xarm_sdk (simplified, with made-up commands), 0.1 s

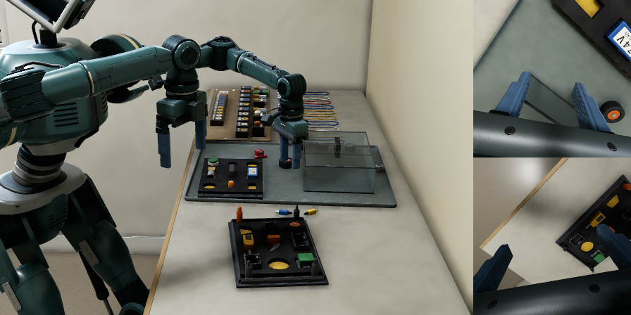R 465 -64 269, 0 0 -100, 0 100 0, 110. L 461 419 87, 1 0 -100, -84 54 -1, 55. Base. Camera 1248 -1104 772, -50 79 -37, 85 53 0
right.set_servo_cartesian([465.4, -64.3, 268.8, 179.9, 0.0, 180.0])
right.set_gripper_position(850)
left.set_servo_cartesian([461.3, 419.3, 86.5, -179.6, 0.3, -123.0])
left.set_gripper_position(422)
base.move(0.0, 0.0, 0.0)

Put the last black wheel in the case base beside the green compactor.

right.set_servo_cartesian([465.2, -64.2, 268.8, 179.9, 0.0, 180.0])
left.set_servo_cartesian([434.5, 464.9, 85.9, -179.7, 0.2, -121.9])
base.move(0.0, -0.2, 0.0)
